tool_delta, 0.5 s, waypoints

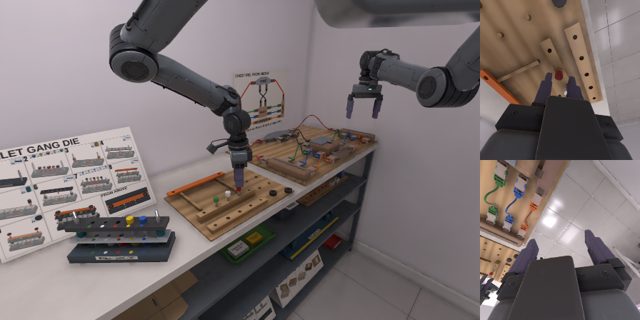R 501 232 962, 0 100 0, 100 0 -8, 94. L -13 394 716, 0 100 0, 12 0 -99, 32. Base. Camera 490, -1 40 92, 100 2 0

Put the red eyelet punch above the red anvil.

R500500500 L499499525500500500500 B500500500
